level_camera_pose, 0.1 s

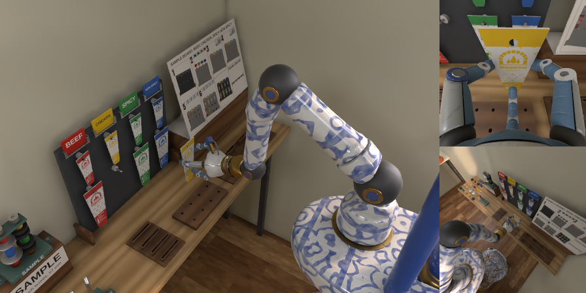R -98 932 1004, -78 36 51, 62 46 63, 65, tips 0 -41 146, 36 22 147, -33 19 146. Base. Camera 1088, 0 65 76, 100 0 0
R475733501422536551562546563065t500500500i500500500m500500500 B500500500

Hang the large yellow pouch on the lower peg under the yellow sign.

R470734495422536551562546563062t500502500i498498499m499500500
